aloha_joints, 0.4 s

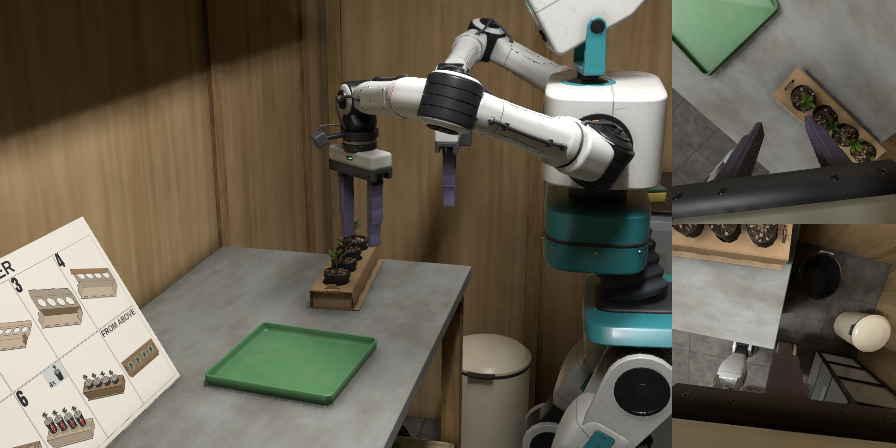R joints 116 29 -102 120 -69 80 -94, 339 -80 137, 0 0 -100, 1 -100 0, 0. L joints 120 39 -115 99 112 -81 105, 468 193 143, 1 0 -100, 79 -62 0, 66. Torso joints 344. Base. Camera 98 1765 681, 24 -92 -30, -97 -25 -3
[2.098, 0.677, -2.015, 1.725, 1.955, -1.420, 1.837, 0.52, 2.032, 0.511, -1.777, 2.097, -1.209, 1.397, -1.642, 0.00, 0.344, 0.000, 0.000, 0.000]

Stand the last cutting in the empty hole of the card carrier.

[2.218, 0.820, -1.993, 2.005, 1.993, -1.467, 1.977, 0.52, 2.033, 0.510, -1.777, 2.097, -1.209, 1.398, -1.642, 0.00, 0.344, 0.000, 0.000, 0.000]
